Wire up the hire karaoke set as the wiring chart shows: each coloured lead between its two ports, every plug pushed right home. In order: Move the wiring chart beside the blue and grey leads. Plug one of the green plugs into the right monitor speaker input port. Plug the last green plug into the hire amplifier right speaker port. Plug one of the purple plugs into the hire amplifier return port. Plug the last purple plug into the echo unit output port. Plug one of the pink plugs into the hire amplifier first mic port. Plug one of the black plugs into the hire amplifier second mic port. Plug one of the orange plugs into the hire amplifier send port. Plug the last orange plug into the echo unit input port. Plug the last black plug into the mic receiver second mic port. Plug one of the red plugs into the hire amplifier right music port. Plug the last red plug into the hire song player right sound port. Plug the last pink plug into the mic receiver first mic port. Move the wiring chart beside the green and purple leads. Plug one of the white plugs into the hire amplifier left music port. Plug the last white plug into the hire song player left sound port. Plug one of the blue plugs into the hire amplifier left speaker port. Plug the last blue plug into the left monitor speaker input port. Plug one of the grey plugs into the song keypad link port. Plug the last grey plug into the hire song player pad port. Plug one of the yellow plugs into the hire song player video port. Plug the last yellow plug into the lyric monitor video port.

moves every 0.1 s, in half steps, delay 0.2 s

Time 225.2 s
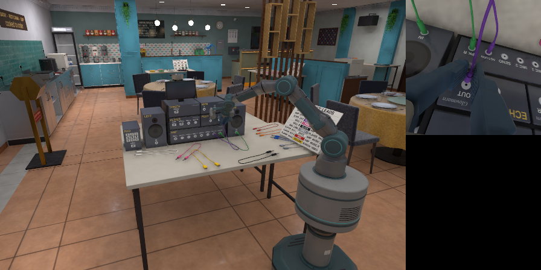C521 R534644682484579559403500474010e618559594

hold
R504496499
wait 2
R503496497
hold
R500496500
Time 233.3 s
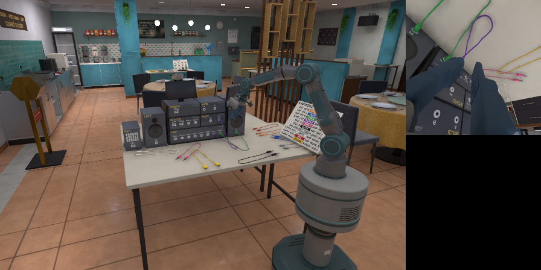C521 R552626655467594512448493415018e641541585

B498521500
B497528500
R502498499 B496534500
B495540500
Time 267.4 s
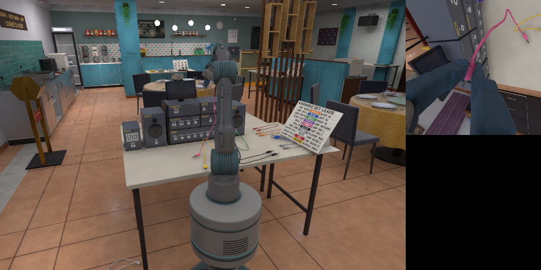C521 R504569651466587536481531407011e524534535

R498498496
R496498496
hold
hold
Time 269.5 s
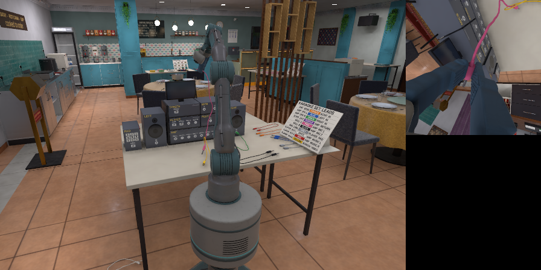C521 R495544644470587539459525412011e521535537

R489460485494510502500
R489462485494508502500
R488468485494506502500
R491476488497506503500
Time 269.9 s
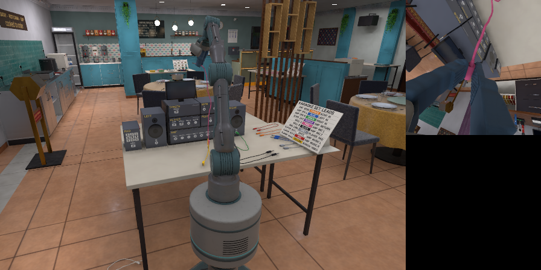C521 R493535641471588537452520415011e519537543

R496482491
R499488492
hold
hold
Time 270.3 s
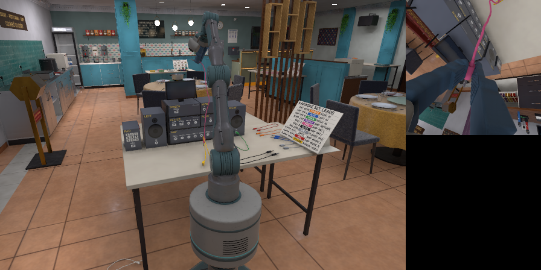C521 R492531639471588537449518416011e518540549

hold
hold
hold
hold
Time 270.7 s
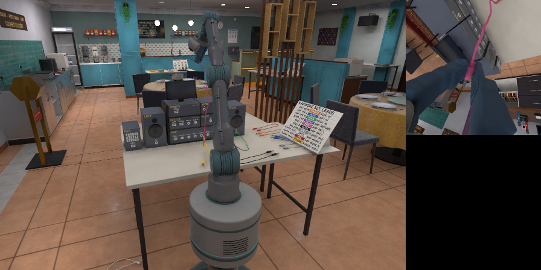C521 R491531639471588537449518416011e518541550

hold
hold
hold
hold
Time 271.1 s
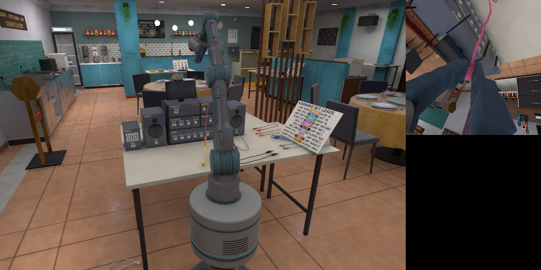C521 R492531639471588537449518416011e518541550

hold
hold
R498506496
R498516495
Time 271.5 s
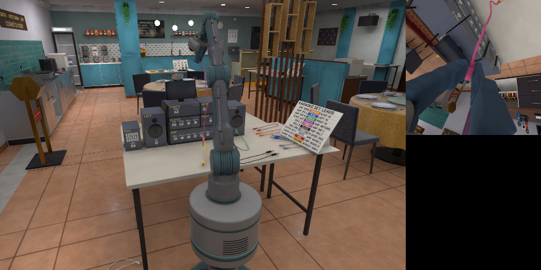C521 R492531639471588537449518416011e518541550

R497524493
R497528493500502500500
R497532493
R498534495
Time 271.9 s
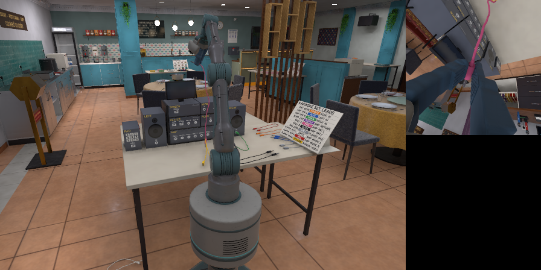C521 R491535639471588536449518416011e518537544

R498534495
R495532494
R493530490
R491528489
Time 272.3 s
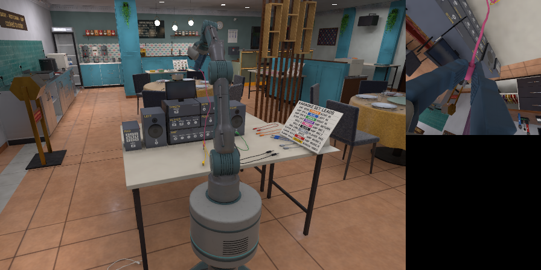C521 R490543638471588536448517416011e519534535

R485526487
R479524488
R475522485
R474518486
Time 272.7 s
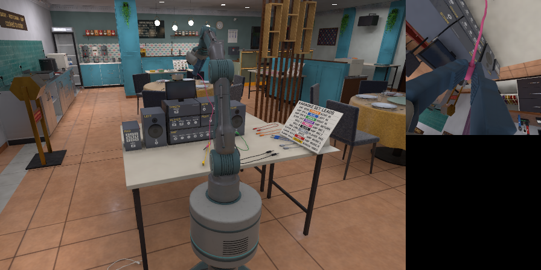C521 R487549637471588536448517416011e519532529

R471516485
R471518485
R471518485
R472514482
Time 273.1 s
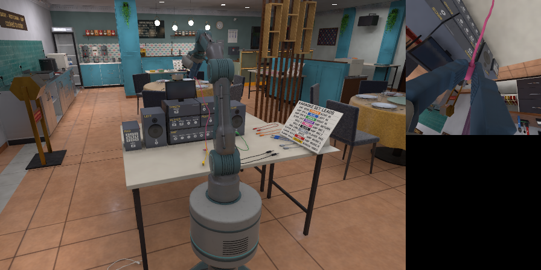C521 R482554634471589536448517416011e518531525

R468512484
R467510486
R468508488
R470508487500498500500
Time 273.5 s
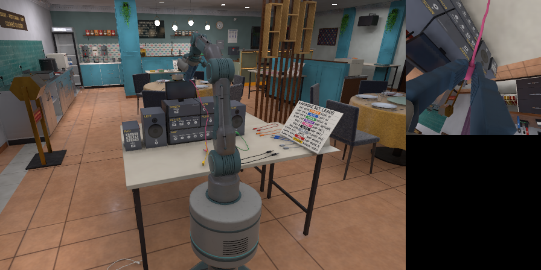C521 R475557631471589537448518416011e518531521

R472508486
R475506487
R483504490
R488502492
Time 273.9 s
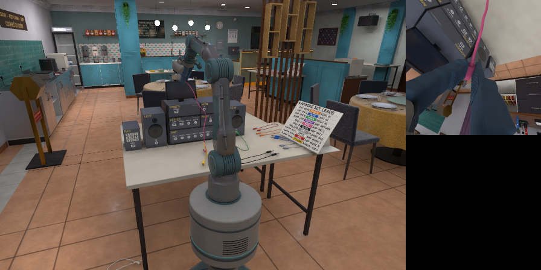C521 R469560629471589536449518416011e517530520

hold
hold
hold
hold
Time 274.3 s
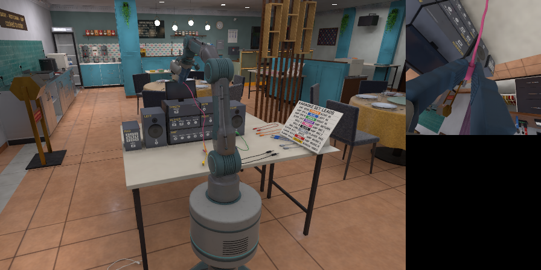C521 R466560628471589536449517416011e516530520

hold
hold
R502498499
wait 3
R513494501
R524494505
R538494511
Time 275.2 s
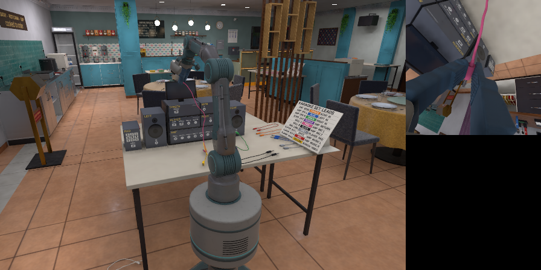C521 R466561629471589536449517416011e516530520

R545496517
R551496517
R550498515
R551498510
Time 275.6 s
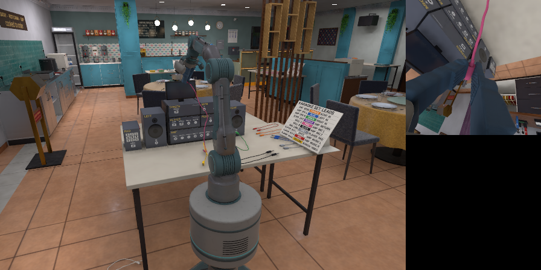C521 R473560631471589536449517416011e517530521

R551498510
R550496513
R546496515
R546496514
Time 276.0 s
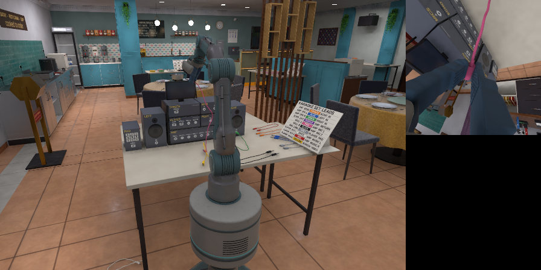C521 R484560634470588536449517416011e519531522

R548494514
R547486507
R543478503
R537468499
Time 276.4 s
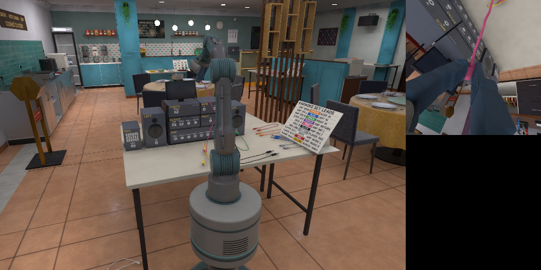C521 R494559638470588536449517416011e521531525

R533462496
R532458494
R533458492500502500500
R532458488498504501500
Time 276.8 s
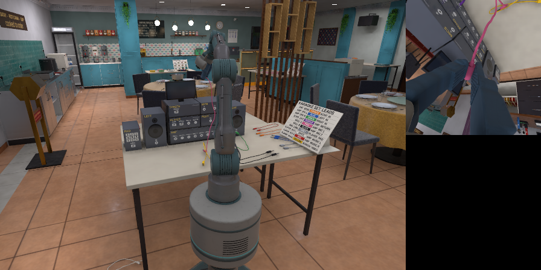C521 R502554638471588536449517416011e522532527

R529458482497508499500
R525462477496514500500
R523466471494518501500
R525468466493518504500
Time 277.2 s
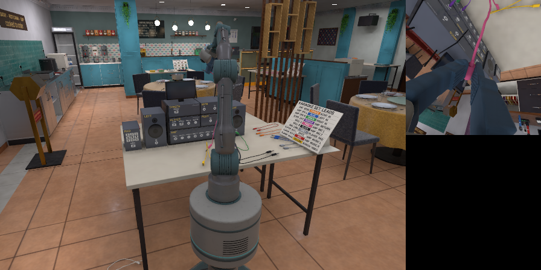C521 R509545636471589536446516417011e524532530

R523468465492520502500
R523470470492520503500
R521474475492516503500
R516482479494512502500
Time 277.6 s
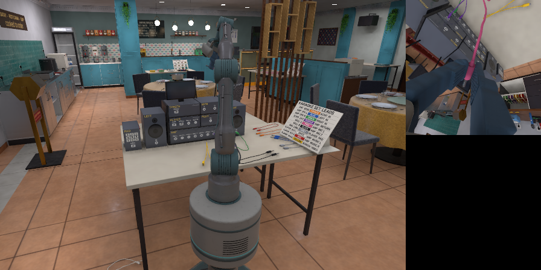C521 R514538630475590536435511425011e525532528

R510486484496508501500
R503490489
hold
R500498497
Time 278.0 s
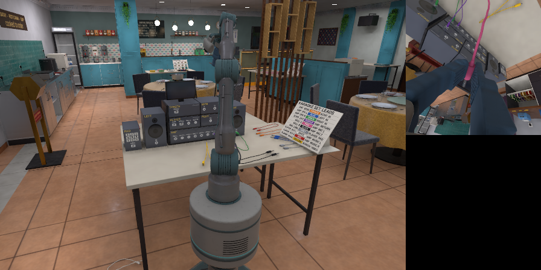C521 R517534626476591534428507431011e525532529

R500498497
hold
hold
R499498496
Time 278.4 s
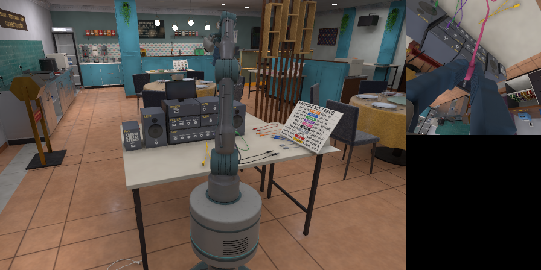C521 R518534626477591534428507431011e526532529

hold
hold
R497498497
hold
